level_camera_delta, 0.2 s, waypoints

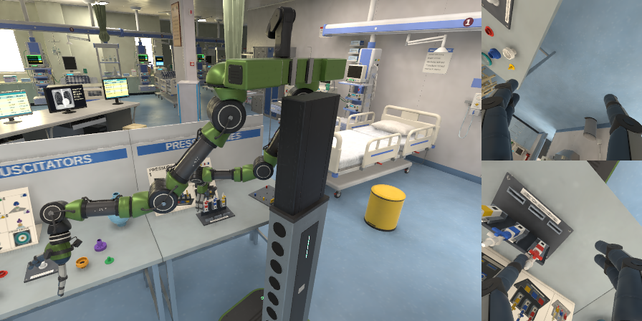R -198 825 1285, 0 100 2, -25 1 -97, 102, tips 0 -61 145, 12 58 147, -12 58 147. L -646 730 660, -45 88 -17, 82 34 -46, 126, tips 0 75 145, 12 -73 147, -12 -73 147. Base. Camera 1717, 1 39 92, 100 -2 0

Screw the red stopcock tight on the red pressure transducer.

R500504498498502500484t500521502i500500500m500500500 L500500499i500500500m500500500 B500500500
